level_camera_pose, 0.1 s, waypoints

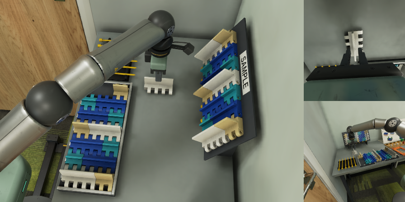R 27 803 616, 0 100 0, -9 0 -100, 22. Base. Camera 1695, 0 84 54, 100 0 0
R507701404500600500491500400022 B500500500

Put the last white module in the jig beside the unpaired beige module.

R507706404500600500491500400022
